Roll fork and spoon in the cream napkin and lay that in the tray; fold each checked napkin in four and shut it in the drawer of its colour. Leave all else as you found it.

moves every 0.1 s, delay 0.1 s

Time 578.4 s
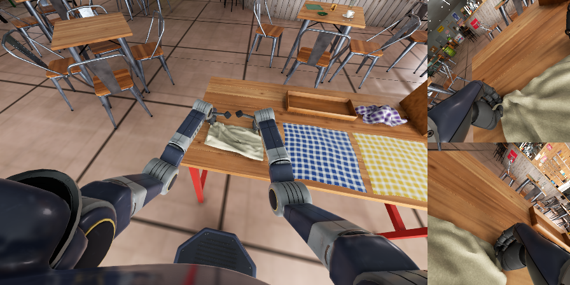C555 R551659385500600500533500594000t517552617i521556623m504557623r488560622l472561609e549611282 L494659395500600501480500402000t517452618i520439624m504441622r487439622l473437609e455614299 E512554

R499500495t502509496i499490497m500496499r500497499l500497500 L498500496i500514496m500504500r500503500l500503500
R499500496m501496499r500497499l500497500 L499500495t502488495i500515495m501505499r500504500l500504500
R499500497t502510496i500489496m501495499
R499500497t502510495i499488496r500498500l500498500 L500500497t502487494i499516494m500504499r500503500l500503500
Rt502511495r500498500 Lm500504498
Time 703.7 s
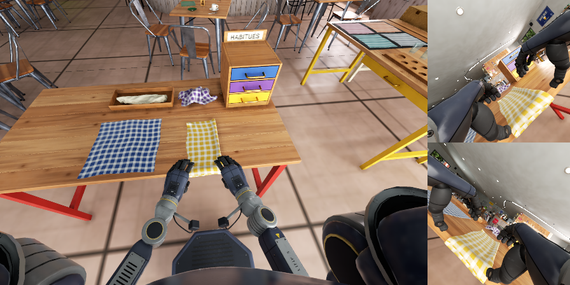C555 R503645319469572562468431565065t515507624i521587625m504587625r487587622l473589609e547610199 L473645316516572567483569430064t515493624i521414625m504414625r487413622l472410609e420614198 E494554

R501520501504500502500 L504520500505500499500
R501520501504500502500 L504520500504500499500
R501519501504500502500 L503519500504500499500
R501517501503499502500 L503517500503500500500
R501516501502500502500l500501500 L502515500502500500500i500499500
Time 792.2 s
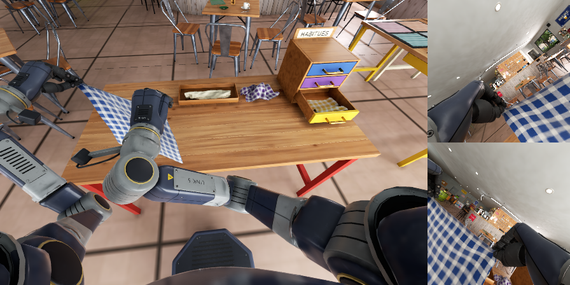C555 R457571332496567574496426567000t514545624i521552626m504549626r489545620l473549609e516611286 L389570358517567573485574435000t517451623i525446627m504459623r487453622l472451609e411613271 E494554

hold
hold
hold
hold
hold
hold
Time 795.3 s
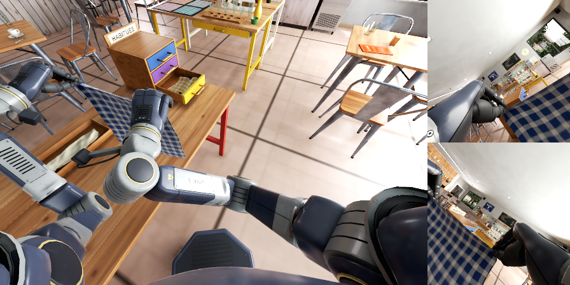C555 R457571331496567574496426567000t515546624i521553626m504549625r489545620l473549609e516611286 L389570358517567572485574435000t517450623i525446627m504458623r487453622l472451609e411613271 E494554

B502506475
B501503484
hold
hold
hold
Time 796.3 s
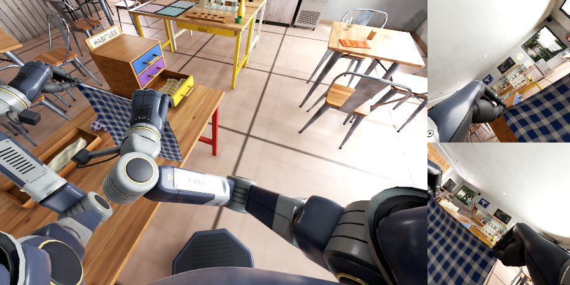C555 R457571332496567574496426567000t515546624i522553626m504549625r489545620l473549609e516611286 L389570357517567573485574435000t517450623i525447627m504458623r487453622l472451609e412613271 E494554

hold
hold
R501500499 L501500500
R500502502500501500500 L500501504500501500500
R498504505 L499504508
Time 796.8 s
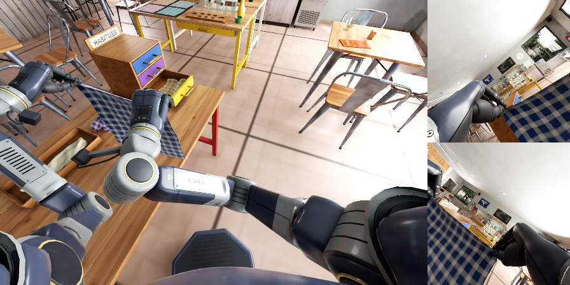C555 R457572332496567574496426567000t515546624i522553626m504549625r489545620l473549609e516611286 L389571358517567572485574435000t517450623i525447627m504458623r487453622l472451609e411613271 E494554

R498505507500502500500 L498506510500501500500
R499506506 L499507510500501501500
R501506505 L501507507
R503507503 L503507504
R503507502 L503507502500500500500
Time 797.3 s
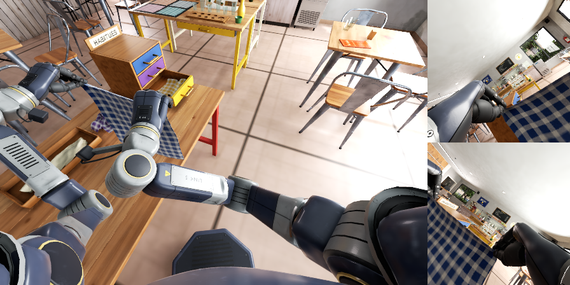C555 R456575335497567574498426567000t515546624i522553626m504549625r489545620l473549609e517612285 L388575363518567572484574435000t517450623i525447627m504458623r487453622l472451609e412613272 E494554

R503508501499500500500 L503507502499500500500
R503509502 L502508502
R503509503499500500500 L502508503499500501500
R504510505499500500500 L503509505
R505510506499501500500 L505509507499500500500
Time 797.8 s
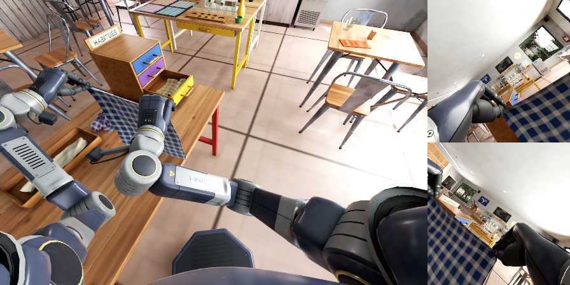C555 R457581338497568573497427568000t515546624i522553626m504549625r489545620l473549609e520614284 L389580365518568571483573434000t517450623i525447627m504458623r487453622l472451609e414614271 E494554

R506510508498501500500 L506510508498500500500
R506511510 L505510510
R506512511499500500500 L505512511499500501500
R507512512498500500500 L506513512498500501500
R507513512 L507513512
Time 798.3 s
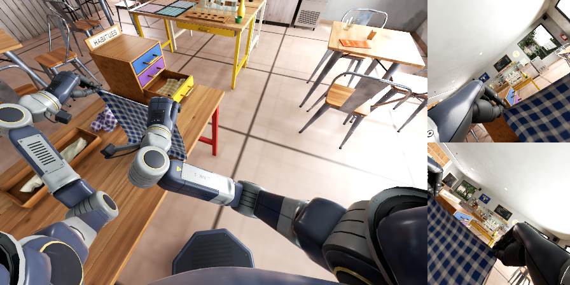C555 R459587344498571571498429571000t515546624i522553626m504549625r489545620l473549609e524617283 L391587371518571568483571431000t517450623i525446627m504458623r487453622l472451609e415615272 E494554

R507514513498500501500 L507513513499500501500
R508515515498500501500 L508514514498500501500
R509516516498500500500 L508515516498500501500
R509517516498500500500 L508516517498500501500
R509516517497500500500 L508516517498500501500
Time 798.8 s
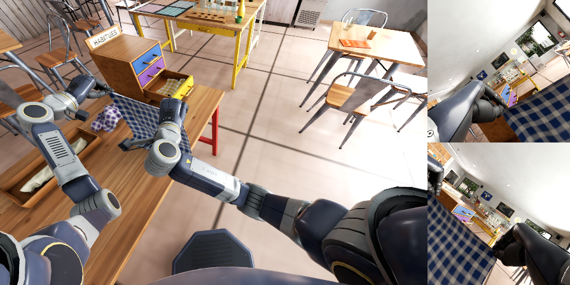C555 R463596352498573568498432573000t515546624i522553626m504549625r489545620l473549609e530619282 L395596380517573566482568429000t517450623i525446627m504458623r487453622l472451609e417614274 E494554

R509517517 L508517517498499501500
R509517516498500500500 L508517517498499501500
R509516516498500500500 L509516517498500501500
R508516516498500500500 L508514516498500501500
R508516515498500500500 L508514515498500501500
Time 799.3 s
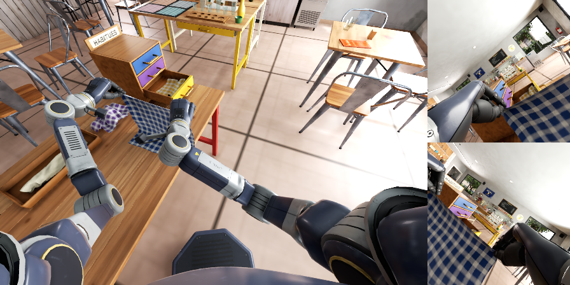C555 R467606362498576565497435576000t515546624i522553626m504549625r489545620l473549609e533621281 L399605389516576563481565426000t517450623i525446627m504458623r487453622l472451609e419613278 E494554

R508515515497500500500 L507515515498499501500
R508515516 L508515516498500501500
R508515517498500500500 L509515516498500501500
R509515517498500500500 L509515516498499500500
R509513516498500500500 L508514516498500501500
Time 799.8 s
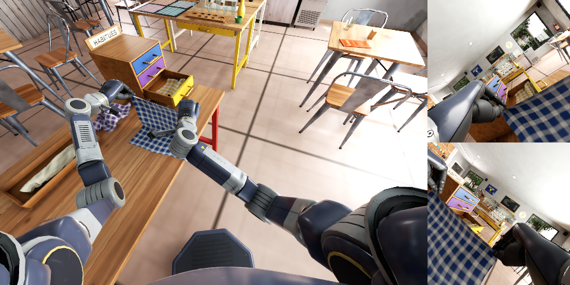C555 R470615371498579561497439579000t515546624i522553626m504549625r489545620l473549609e536621281 L403614399515579559481561423000t517450622i525446627m504458623r487453622l472451609e420610282 E494554

R508514515498500500500 L507513515498500501500
R507513514498500500500 L507512514
R507511513498500500500 L507511513499499501500
R506510511 L506509511498500501500
R506508509499501500500 L505507508
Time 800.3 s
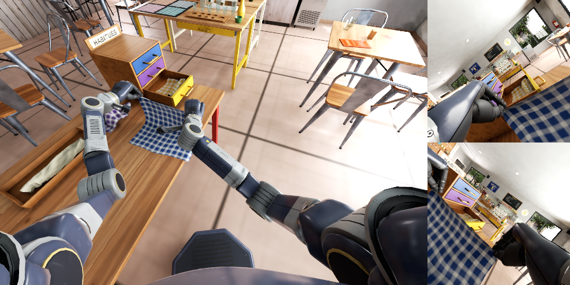C555 R473622379498581558497442581000t515546624i522553626m504549626r489545620l473549609e537620283 L406621406514581556480558421000t517450622i525446627m504458623r487453622l472451609e420605287 E494554

R505506506499500500500 L504505506
R503503502 L503503503
hold
R501499499
hold
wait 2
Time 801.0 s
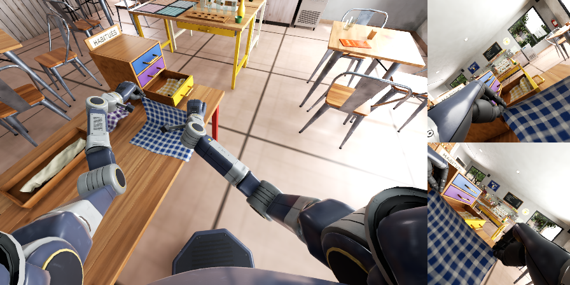C555 R474624381498582557497443582000t515546624i522553626m504549626r489545620l473549609e537620283 L407623408514582556480558421000t517450622i525446627m504458623r487453622l472451609e421604289 E494554

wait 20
R499501493 L498501493
R498504487 L496503487
R497506483 L495506482
R496507482 L494507480
R496508481 L494508478
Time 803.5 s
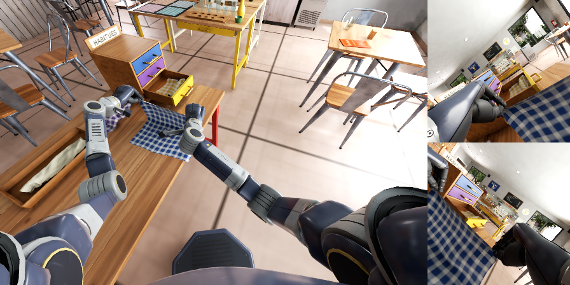C555 R473626375498582558497442582000t515546624i522553627m504549626r489545620l473549609e537622280 L404626402514582556480558421000t517450622i525446627m504458623r487453622l472451609e421609284 E494554

R495509480 L494509478
R496510480 L494509479
R496510481 L494509480
R496510482 L494510480
R496511484 L494512481
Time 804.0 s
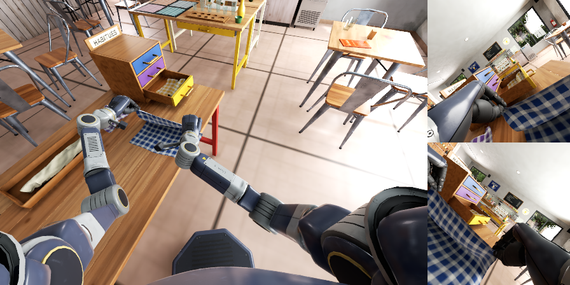C555 R470632365498582558497442582000t515546624i522553626m504549626r489545620l473549609e538624274 L401631391514582556480558421000t517450622i525446627m504458623r487453622l472451609e422615276 E494554

R496513484 L495513482
R497513484 L495513482
R497514485 L495513483
R497514485501501500500 L495513484501500500500
R497514486 L495514484
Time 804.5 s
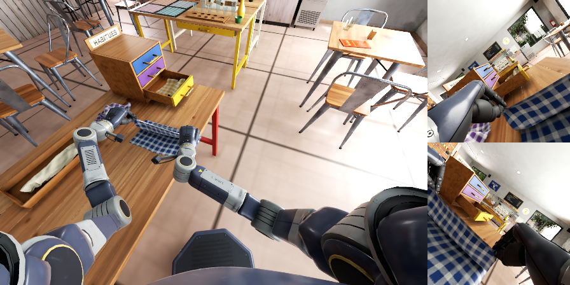C555 R467639357498581558497442581000t515546624i522553627m504549626r489545620l473549609e539626270 L398639382514581557480558421000t517450622i525446627m504458623r487453622l472451609e424620269 E494554

R497514486501500500500 L496514484
R497514486 L496513485501500500500
R498514486501500500500 L496513486
R498514486 L496514486501500500500
R498515487501500500500 L496515485501500500500
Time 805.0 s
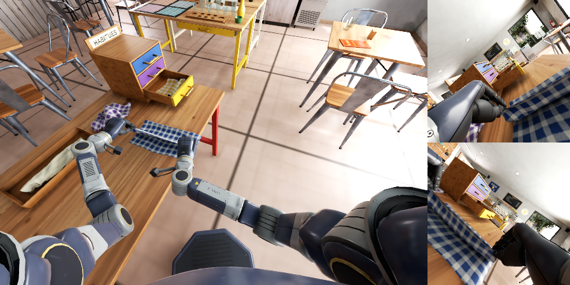C555 R465648350498580560497440580000t515546624i522553626m504549626r489545620l473549609e540627267 L396647374515580558480560422000t517450622i525446627m504458623r487453622l472451609e426623264 E494554

R498514488 L496514486501500500500
R498513488501500500500 L497513488501500500500
R498511490501500500500 L497510490502499500500
R499509492501500500500 L498508492
R500506495501500500500 L499506495501500499500
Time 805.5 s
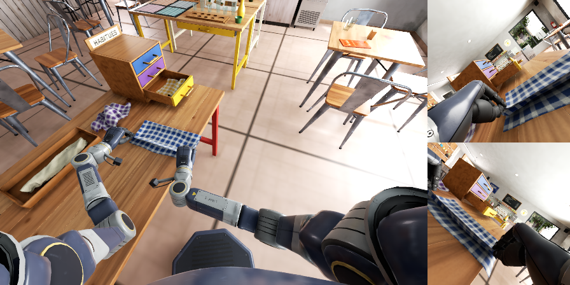C555 R463654345498579561497439579000t515546624i522553626m504549626r489545620l473549609e540627266 L394654369514579560481562424000t517450622i525446627m504458623r487453622l472451609e428624261 E494554

R501504497502500500500 L499504498
R501503498 L500502499501500500500
R501502498 L500501499
L501500498501500500500
L501499499
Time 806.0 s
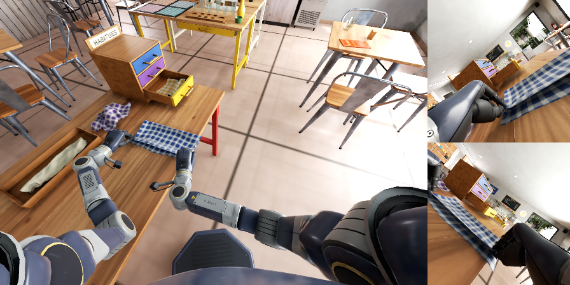C555 R463656344498578563497437578000t515546624i522553626m504549626r489545620l473549609e540628265 L393655368516578561481563425000t517450622i525446627m504458623r487453622l472451609e427624261 E494554

hold
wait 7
L500499499t502480489
Rt502516492i498487495m500497497r499504500l499503500 Lt500489494i495514495m501498500r500497500l500497500
Rt501501498i499497498m500504499r499508501l499508501 Lt499504500i496503498m500490502r500492500l500493500
R501500498t500490501i500504499m500508500r499513501l500509500 Lt498514502i496494500m499487502l499490500
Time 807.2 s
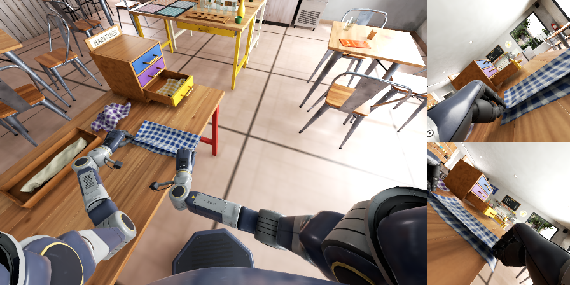C555 R463656344498578563497437578000t514545623i521554627m504551625r488548620l472552609e540628265 L393656368516578561481563425000t516450622i525446627m504456623r487450622l472449609e427624261 E494554

Rt501489501i500505499m500508500r500509501l500507500 Lt498516503i497494500m500485502r500492500l500491500
Rt500490501i500503498m500506500r500506501l500505499 Lt498519504i498495498m500483503r500495500
Rt500495500i500502499m500502500l500503500 Lt498522505i498495497m500482504
Rt500499500 Lt499511502i499497497m500491502
Rt500498500i500503500m500503500r500505500l500504500 Lt500504500i500496499m500497500r500496500l500496500
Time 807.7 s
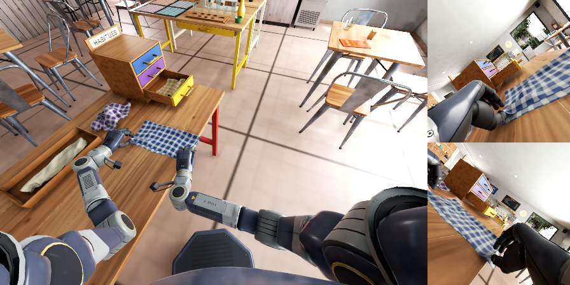C555 R463656344498578562497437578009t515534624i521559625m504559625r488558622l472561609e540628265 L393655368515578561481563425016t515469625i521439625m504437626r487442622l472440609e427624261 E494554

Ri500503501 Lt500499500i500499501m500501500r500496500
R501499499t500495500i500506501m500506500r500506500l500506500 L501499498t500502499i500496501m500498500r500493500l500493500
Rt500495500r500505500l500505500 Lm500498500
R501499498i500504500m500504500 L500499498i500497500m500497500r500496500
R501499496 L500499496
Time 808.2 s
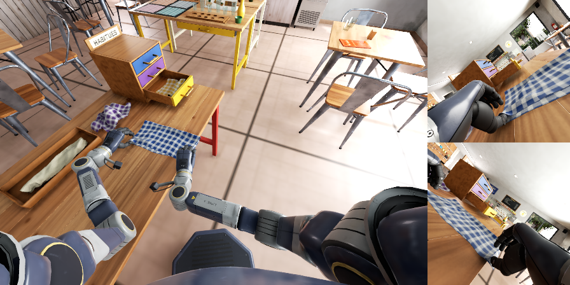C555 R463656343498578562497437578021t515529624i521565626m504565625r488566622l472568609e540628265 L393655367515578561481563425022t515472624i521435626m504435625r487435622l472432609e427624261 E494554

R501499494t500498500r500501500l500501500 L500499494t500501500i500499500r500499500l500499500
R501499491t500499500 L499499492r500499500
R501499489t500499500i500501500m500501500r500501500l500501500 L499499490t500501500i500499500m500499500l500499500
R501499488 L498498488
R501499488t500499500r500501500l500501500 L498498488t500501500i500499500r500499500l500499500
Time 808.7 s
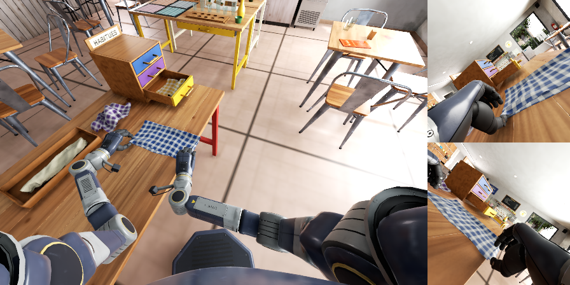C555 R464656339498578563497437578024t515527624i521567625m504567625r488567622l473569609e542628263 L392655363515578561481563425024t515473624i521434626m504433626r487433622l472431609e429625258 E494554

R501499489l500501500 L498498489
R501498490t500497500i500502500m500502500r500502500l500502500 L499497490t500503500i500498500m500498500r500498500l500498500
R501494491t500498500l500502500 L498492491l500498500
R501488492t500497500i500503500m500503500r500503500l500503500 L498487492t500503500i500497500m500497500r500497500l500497500
R501482492 L499482493
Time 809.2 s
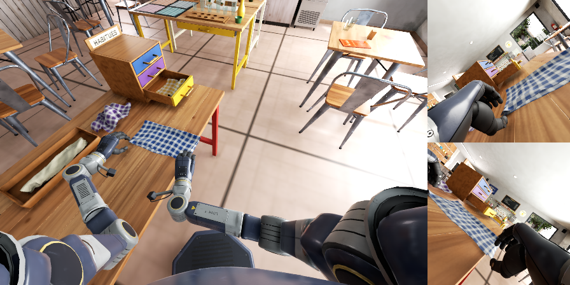C555 R464653334498578563497437578029t515525624i521569625m504569625r487569622l473571609e543629261 L391652358515578561481563425029t514476624i521431626m504431626r487431622l472429609e430626255 E494554

R501480492t500497500i500503500m500503500r500503500l500503500 L500480493t501503500i500497500m500497500r500497500l500497500
R501481494 L500481494
R501485496 L500485495
R501492498 L500491497
R501497499
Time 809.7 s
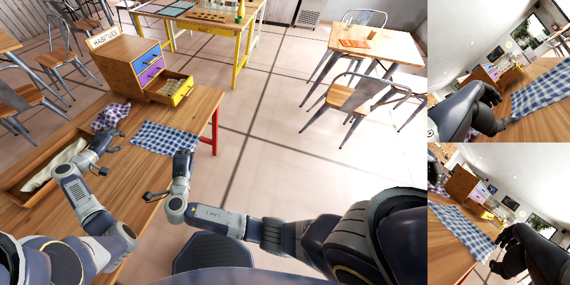C555 R464645332498578562497438578035t515522624i521572626m504572625r487572622l473574609e543629261 L390644356515578561481563425035t515478624i521429626m504428626r487428622l472426609e430627254 E494554

hold
hold
R505499501501499500500t500498500i500501500m500501500r500501500l500502500 L510498498t500501500i500498500m500499500r500498500l500498500
R510498503501497500500t500497500i500503500m500503500r500503500l500503500 L520497497t500503500i500497500m500497500r500497500l500497500
R514497504500496501500 L527497496
R516497505500496501500t501497500i500503500m500503500r500503500l500503500 L531497495t500503500i500497500m500497500r500497500l500497500
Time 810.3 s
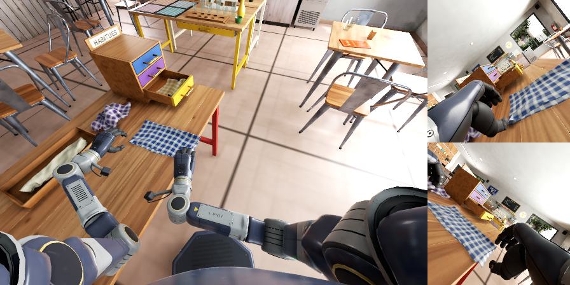C555 R466644333496578563495437578038t514520624i521574626m504574625r487574622l473576609e547629257 L395644355515578561481563425038t515480624i521426626m504426626r487426622l472424609e434628251 E494554

R516497506500495500500 L533498494
R517497507501495500500t500497500i500502500m500502500r500503500l500502500 L536497494t500503500i500497500m500498500r500498500l500497500
R519496507501494500500t500498500m500502500 L538496494501500500500
R520496507500494500500t500497500i500503500m500503500r500503500l500503500 L540496493t500503500i500498500m500497500r500497500l500497500
R521496507500494501500l500502500 L542496493
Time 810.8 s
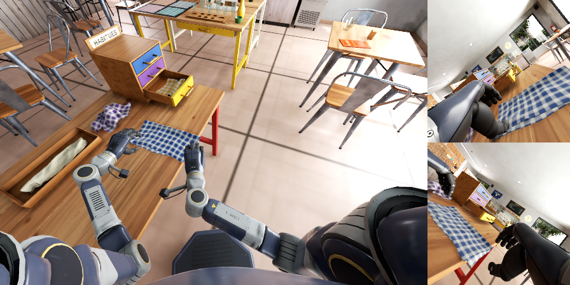C555 R475643337490578562487437577045t515517624i521577626m504577625r487578622l473579609e553630245 L414642353515577561481563425045t515483624i521423626m504423626r487423622l472420609e443630239 E494554

R521497508501494501500t500497500i500503500m500503500r500502500l500503500 L544497493t500503500i500498500m500497500r500497500l501498500
R521497508501493500500 L544497493i500498500
R520496508500493500500t500497500i500503500m500502500r500503500l500503500 L543496493t500503500i500497500m500498500r500498500l500498500
R520496508500494500500 L542496494501500500500
R520497508501494500500t500497500i500503500m500502500r500503500l500502500 L542496494t500503500i500497500m500497500r500497500l500497500
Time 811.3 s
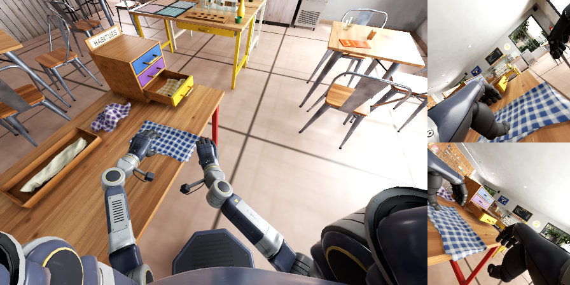C555 R485641341482578560478437574052t515513624i521581626m504581625r487581622l473584609e555628235 L437641350515577562481563425052t515487624i521420626m504420626r487419622l472417609e449629227 E494554

R519497508501494500500 L541496493t500502500
R519496508500494500500t500497500i500502500m500503500r500502500l500502500 L539496493t500503500i500497500m500497500r500497500l500497500
R517496507500495500500 L536497494t500502500
R516497506501495500500t500497500i500503500m500503500r500503500l500502500 L533497495t500503500i500497500m500497500r500497500l500498500
R514498505501495500500t500498500l500502500 L529497496e504498494
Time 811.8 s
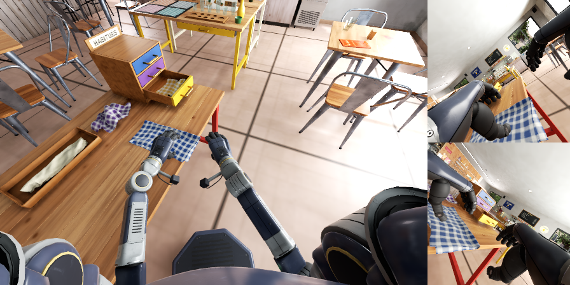C555 R495640346476577559471436571059t515510624i522583626m504584625r487584622l473586609e557628232 L458639347515577562481564425059t515490624i521416626m504416626r487416622l472413609e449628220 E494554

R513498504500496501500t500498500i499503500m500503500r500503500l500501500 L525497496t500502500i500498500m500497500r500497500l500498500e505499496
R510498503500497500500l500501500 L520497496t500502500
R507498502500498500500t500499500i500501500l500501500 L517498497i500499500
R504498501500499500500 L509499498501500499500
hold
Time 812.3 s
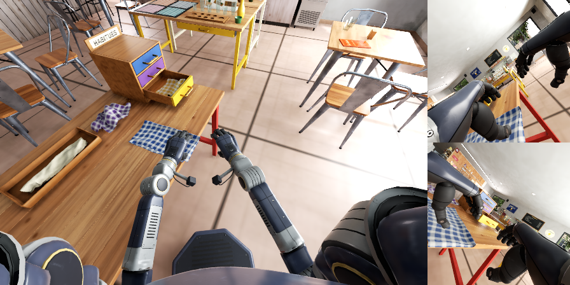C555 R500639348472577558467436569064t515507624i521587626m504587625r487587622l473589609e559627233 L470638345515577562481564426065t515493624i521414626m504413626r487413622l472411609e450627218 E494554

L500500499500500500500
hold
R500500499
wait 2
R499500499
L499500499
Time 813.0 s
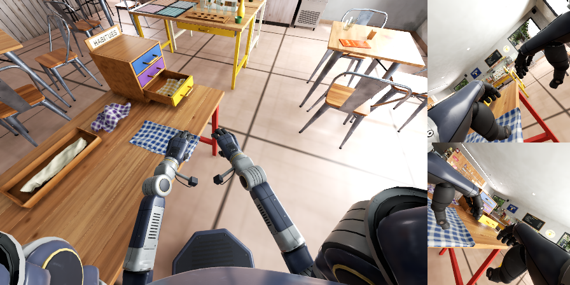C555 R500639348472577557466436569064t515507624i521587626m504587625r487587622l473589609e559627233 L470638345515577563482564426065t515493624i521414626m504413626r487412622l472411609e450627218 E494554

hold
L500500499
hold
hold
B500498502
B500493508
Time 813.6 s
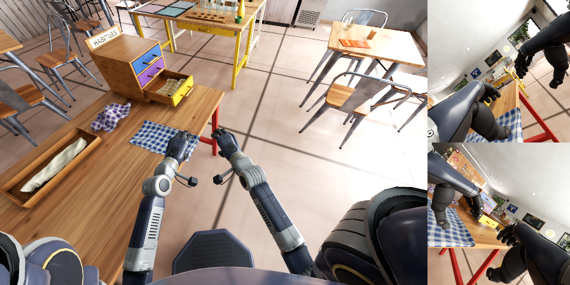C555 R500639348472577557466436569064t515507624i521587626m504587625r487587622l473589609e559627233 L470638345515577563482564426065t515493624i521414626m504413626r487412622l472411609e451627218 E494554

B501485517
B502477526
B503469534
B504462542
B505456550
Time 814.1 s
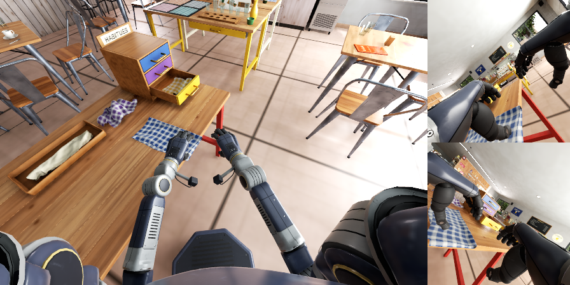C555 R500639349472577558466436569064t515507624i521587626m504587625r487587622l473589609e560627233 L470638345515577563482564426065t515493624i521414626m504413626r487412622l472411609e451627218 E494554

B506451558
B507445564
B507440568
B508437572
B509434576
